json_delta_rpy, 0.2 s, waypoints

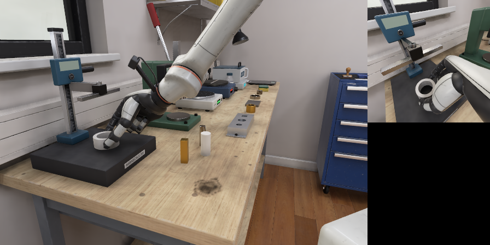R 468 -572 977, 68 -5 -73, -7 -100 0, 42, tips 21 22 177, 21 107 178, 9 64 89, -15 60 80, -31 60 72. Camera 512 115 1224, -36 -88 -31, -93 38 -2

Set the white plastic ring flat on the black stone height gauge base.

{"arm": {"position": {"x": -0.6, "y": -0.7, "z": -0.9}, "grip": 0.20, "thumb": {"thumb_x": 1.2, "thumb_y": 17.7, "thumb_z": -2.1}, "index": {"index_x": 2.5, "index_y": -16.5, "index_z": -2.2}, "middle": {"middle_x": 0.0, "middle_y": 0.0, "middle_z": -0.1}, "ring": {"ring_x": -0.3, "ring_y": 0.4, "ring_z": -0.1}, "little": {"little_x": 0.6, "little_y": 0.0, "little_z": -0.2}}}
